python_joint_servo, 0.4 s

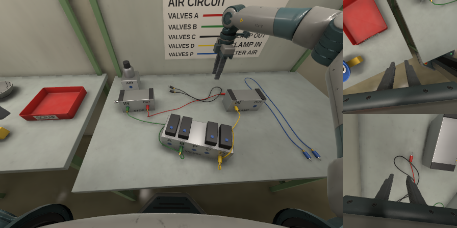R joints 104 27 -109 67 -73 84 -56, 746 -232 915, -1 0 -100, -100 -4 1, 40. L joints 156 86 -121 126 -64 115 -149, 344 477 1058, 0 0 -100, -24 -97 0, 29. Torso joints 600. Base. Camera 131 3 1320, 63 1 -77, 2 -100 0
right.servo_j([1.816, 0.477, -1.897, 1.162, -1.278, 1.469, -0.975])
right.gripper.move(0.040)
left.servo_j([2.729, 1.504, -2.111, 2.201, -1.124, 2.014, -2.603])
left.gripper.move(0.029)
torso.move(0.600)
base.move(0.000, 0.000, 0.000)

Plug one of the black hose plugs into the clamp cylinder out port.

right.servo_j([1.747, 0.480, -1.927, 1.018, -1.294, 1.424, -0.761])
left.servo_j([2.729, 1.506, -2.111, 2.201, -1.124, 2.015, -2.604])
